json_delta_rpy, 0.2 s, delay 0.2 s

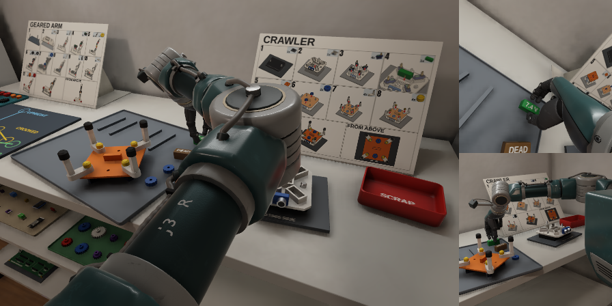R 590 268 36, 1 0 -100, 99 16 1, 29, tips 15 25 125, 24 69 125, 7 69 125, -10 41 66, -21 39 59. Camera 171 -230 377, 62 59 -53, 68 -73 -1

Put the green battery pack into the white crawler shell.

{"arm": {"position": {"x": -0.1, "y": -0.5, "z": -1.3}}}
